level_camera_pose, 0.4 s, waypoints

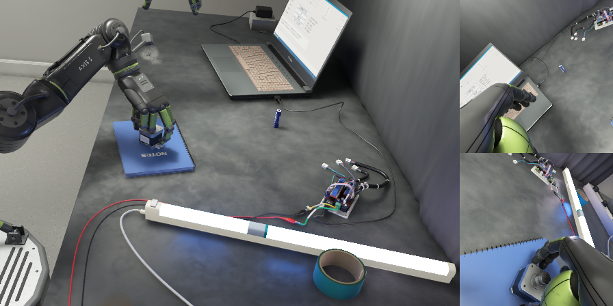R -113 598 935, -1 100 0, 85 1 -52, 60, tips 15 9 124, 23 84 125, 6 84 125, -10 41 66, -21 40 59. L -99 384 1156, 0 100 0, -100 0 -5, 96, tips 15 12 123, 21 -106 124, 4 -106 125, -13 -107 122, -28 -104 102. Camera 644, 6 56 82, 99 -11 0
R472649484499600500585501448060t500500500i500500500m500500500r500500500l500500500 L475596539500600500400500495096t500500500i500500500m500500500r500500500l500500500

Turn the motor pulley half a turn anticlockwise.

R471643485500600500575500433051t500505500i500495500m500495500l500500501
